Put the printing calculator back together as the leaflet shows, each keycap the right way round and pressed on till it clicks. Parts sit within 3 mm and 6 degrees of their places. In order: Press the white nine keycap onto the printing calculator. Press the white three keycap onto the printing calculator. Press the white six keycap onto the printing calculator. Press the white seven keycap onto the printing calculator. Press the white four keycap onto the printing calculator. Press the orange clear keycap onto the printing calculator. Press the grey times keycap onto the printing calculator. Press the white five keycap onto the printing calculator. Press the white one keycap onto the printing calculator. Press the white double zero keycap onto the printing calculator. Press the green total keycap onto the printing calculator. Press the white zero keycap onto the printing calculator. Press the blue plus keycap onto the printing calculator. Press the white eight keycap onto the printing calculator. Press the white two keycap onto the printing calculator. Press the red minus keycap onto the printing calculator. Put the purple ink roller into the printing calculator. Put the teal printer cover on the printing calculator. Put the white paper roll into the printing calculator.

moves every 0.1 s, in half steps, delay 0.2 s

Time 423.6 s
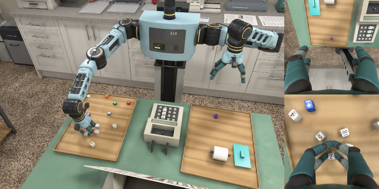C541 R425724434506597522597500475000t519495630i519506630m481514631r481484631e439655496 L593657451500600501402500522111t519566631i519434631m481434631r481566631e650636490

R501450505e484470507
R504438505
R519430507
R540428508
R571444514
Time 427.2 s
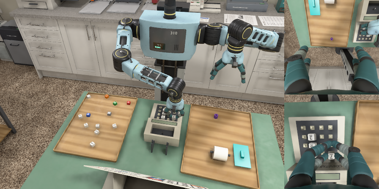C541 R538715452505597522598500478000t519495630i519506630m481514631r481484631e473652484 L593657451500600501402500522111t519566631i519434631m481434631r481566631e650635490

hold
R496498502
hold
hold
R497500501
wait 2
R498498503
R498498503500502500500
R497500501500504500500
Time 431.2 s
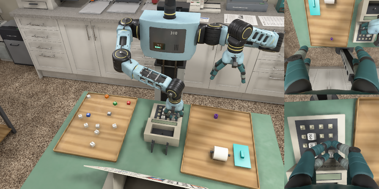C541 R538716452506597522597500476000t519494631i519507630m481512630r481487630e473653484 L593657451500600501402500522111t519566631i519434631m481434631r481566631e650635490

R495464504500502500500t500485500i500514500m500510501r500491501
R482456503503506499500
R463452503503512499500e460476501
R435462508504518498500e434480505
R411474512505522499500
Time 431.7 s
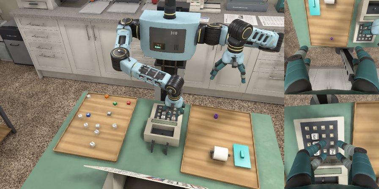C541 R535709452506597522596500473026t519478631i519521631m481521631r481478631e469650484 L594657451500600501402500522111t519566631i519434631m481434631r481566631e650635490

R391486514505524499500m500501500
R380494514505524499500
R371498516505524499500
R369500517507522497500e396500549
R368502514507522497500e402498555
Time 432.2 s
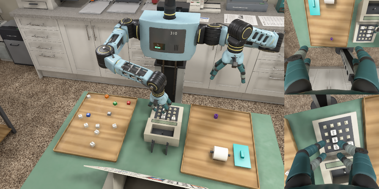C541 R515706454512597523590499457028t519478631i519522631m481522631r481478631e449648490 L593657451500600501402500522111t519566631i519434631m481434631r481566631e650636490

R366504513507524497500e412498557
R366506513505524499500e420500559
R366506513505524499500e424500564
R365504515505524499500e432502567
R365500515505524499500e438500568
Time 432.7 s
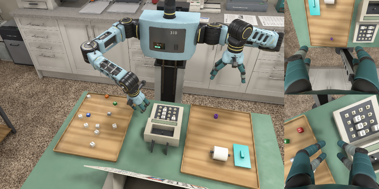C541 R488706456518595524582499443028t519478631i519522631m481522631r481478631e429648502 L593657451500600501402500522111t519566631i519434631m481434631r481566631e650635491

R365500515505524499500e447498566
R367502516504522498500e453496563
R368500514504522498500e460494560
R369498512504524498500e466494552
R369500512505524496500e473496545
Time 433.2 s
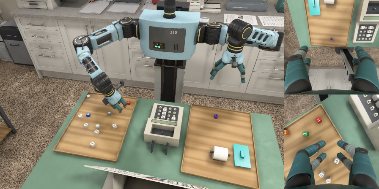C541 R460707459524594524571499430028t519478631i519522631m481522631r481478631e418648516 L593657451500600501402500522111t519566631i519434631m481434631r481566631e650635491

R367500511505524496500
R369502512504524498500
R372502512504522498500
R380508514504522498500
R390518513502524497500
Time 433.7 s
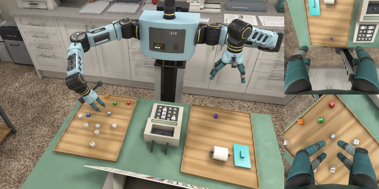C541 R434707461531592522558499419028t519478631i519522631m481522631r481478631e413647525 L593657451500600501402500522111t519566631i519434631m481434631r481566631e650636490

R409530511502524497500
R428538508501522498500
R449542507501518498500
R464540506502514501500
R476532504
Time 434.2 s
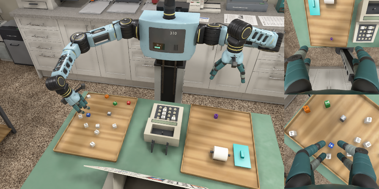C541 R415713463537591518545499411028t519478631i519522631m481522631r481478631e413650526 L593657451500600501402500522111t519566631i519434631m481434631r481566631e650636490

R486522503500504500500
R495512501
hold
hold
hold
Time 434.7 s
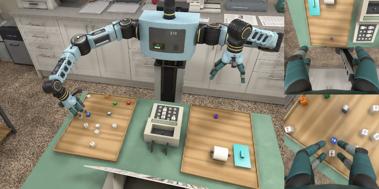C541 R412717463538591517541499409028t519478631i519522631m481522631r481478631e414652525 L593657451500600501402500522111t519566631i519434631m481434631r481566631e650636490

hold
hold
hold
R503498502
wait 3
R501504503
R501508503
R502514504
